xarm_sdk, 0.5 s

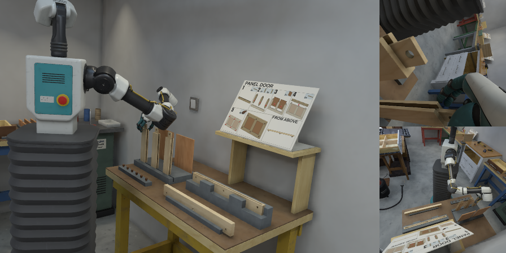R 431 -388 226, 44 24 -86, -48 87 0, 42, tips 15 18 125, 24 74 126, 6 75 125, -10 40 66, -21 39 60. Base. Camera -1401 -303 607, 97 -18 -19, -17 -98 8
arm.set_servo_cartesian([431.1, -387.9, 226.1, -180.0, 30.2, -151.0])
arm.set_gripper_position(368)
arm.move_thumb(15.1, 18.0, 124.5)
arm.move_index(23.6, 73.8, 125.5)
arm.move_middle(5.8, 75.1, 125.4)
arm.move_ring(-10.2, 39.9, 66.3)
arm.move_little(-21.2, 39.0, 59.9)
base.move(0.0, 0.0, 0.0)

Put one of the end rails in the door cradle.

arm.set_servo_cartesian([431.3, -387.8, 222.3, -179.9, 30.2, -151.0])
arm.set_gripper_position(342)
arm.move_thumb(15.1, 19.9, 124.5)
arm.move_index(23.6, 74.2, 125.3)
arm.move_middle(6.8, 73.4, 125.2)
arm.move_ring(-10.1, 40.0, 66.2)
arm.move_little(-21.4, 39.0, 60.0)
base.move(0.1, 0.0, 0.0)
